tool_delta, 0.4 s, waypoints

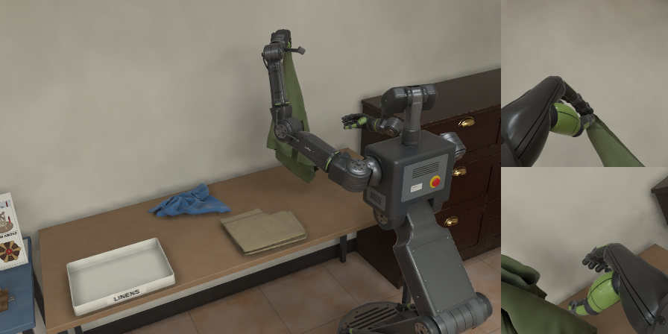R 387 833 2026, -97 21 10, 9 -6 99, 70, tips 15 4 125, 21 90 126, 4 89 125, -13 90 121, -28 92 108. L 130 455 1986, 21 57 79, -14 82 -56, 0, tips 18 -37 124, 21 -50 126, 7 -47 125, -13 -47 121, -28 -49 109. Base. Camera 1166, -3 45 89, 100 6 0

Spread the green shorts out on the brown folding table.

R509503507496514507501t499500500i500501500r500500500l500500500 L512496511500504504500t501469485i498521490m497509495l500500500 B500500500
